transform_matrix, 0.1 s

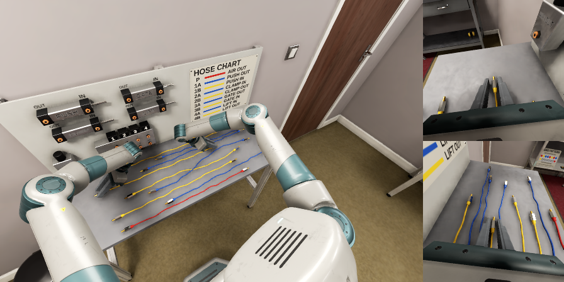R 679 -295 25, -2 -70 -71, -100 2 0, 18. L 686 303 24, 0 71 -70, 100 0 0, 24. Base. Camera 111 124 868, 54 -38 -75, -52 -85 6
right matrix: -0.014 -1.000 -0.019 0.679 -0.709 0.024 -0.705 -0.295 0.705 0.004 -0.709 0.025; gripper: 0.018
left matrix: 0.003 1.000 0.002 0.686 0.704 -0.004 0.710 0.303 0.710 -0.001 -0.704 0.024; gripper: 0.024
base: 0.000 0.000 0.000

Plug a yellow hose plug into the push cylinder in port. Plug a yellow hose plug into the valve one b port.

right matrix: -0.016 -1.000 -0.020 0.681 -0.711 0.025 -0.703 -0.294 0.703 0.003 -0.711 0.017
left matrix: 0.003 1.000 0.002 0.686 0.704 -0.004 0.710 0.303 0.710 -0.001 -0.704 0.015
